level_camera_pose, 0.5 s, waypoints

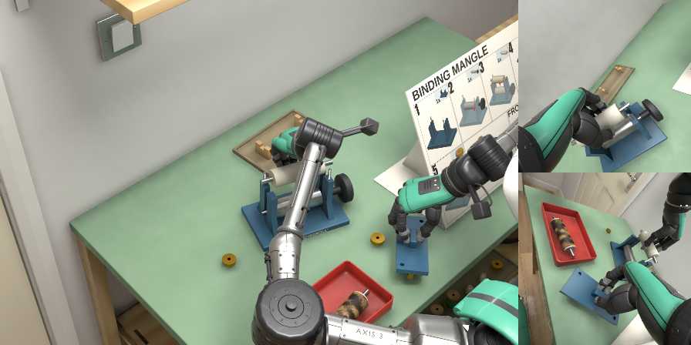R 291 1068 925, 0 100 0, -99 0 12, 9, tips 17 32 126, 24 55 126, 6 56 124, -10 43 56, -22 42 51. L 92 1018 1042, 4 100 7, 32 5 -95, 25, tips 15 -25 124, 21 -66 125, 4 -65 125, -12 -65 122, -27 -66 109. Base. Camera 1967, 0 70 71, 100 -1 0
R573767481500600500401500512009t500500500i500500500m500500500r500500500l500500500 L523754511504600507532505405025t500500500i500500500m500500500r500500500l500500500 B500500500

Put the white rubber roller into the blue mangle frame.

R573767481500600500401500512000t503520494i497487495m499494497l501499500 L523756511504600507532505405011t499466487i499519494m500509497r501506498l500501500
